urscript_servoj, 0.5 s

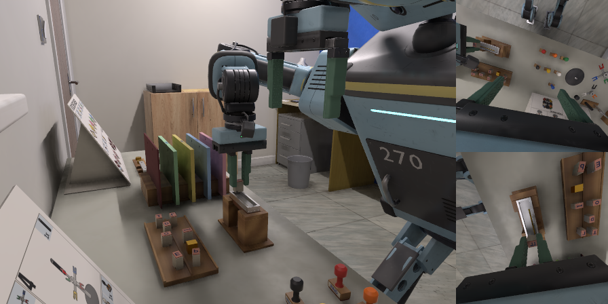R joints -29 124 65 131 100 -79 166, 401 -237 117, 0 0 -100, 100 -9 0, 19. L joints 141 9 -72 91 -71 110 -92, 432 -6 313, 0 0 -100, 0 100 0, 110. Torso joints 311. Base. Camera 735 349 365, -45 -86 -26, -89 46 -1
servoj([-0.5134, 2.1661, 1.1336, 2.2794, 1.7476, -1.3781, 2.8898]) # right
rq_move(211) # right
servoj([2.4662, 0.1626, -1.2506, 1.5868, -1.2342, 1.9196, -1.6063]) # left
rq_move(0) # left
set_torso([0.311])
set_base([0.000, 0.000, 0.0000])

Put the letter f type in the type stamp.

servoj([-0.5146, 2.1594, 1.1275, 2.2796, 1.7415, -1.3760, 2.8836]) # right
rq_move(255) # right
